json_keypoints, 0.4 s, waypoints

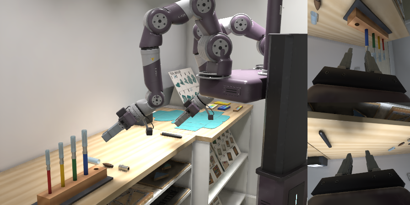R 367 65 983, 54 45 -71, -64 77 0, 40. L 259 540 1032, 40 69 -60, -80 59 15, 38. Base. Camera -740 1174 1396, 74 -64 -20, -65 -76 0
{"right": {"points": [302.1, 11.9, 1068.0, 386.5, 42.2, 982.7, 348.0, 88.8, 982.6]}, "left": {"points": [211.2, 456.9, 1104.2, 235.5, 557.2, 1036.4, 282.0, 523.0, 1027.6]}, "base": [0.0, 0.0, 0.000]}

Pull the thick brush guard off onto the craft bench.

{"right": {"points": [300.8, 13.0, 1068.4, 385.0, 43.6, 983.0, 346.3, 90.0, 982.9]}, "left": {"points": [192.2, 474.1, 1060.9, 219.2, 592.8, 1040.4, 271.0, 566.3, 1037.7]}, "base": [-0.1, 0.0, 0.000]}
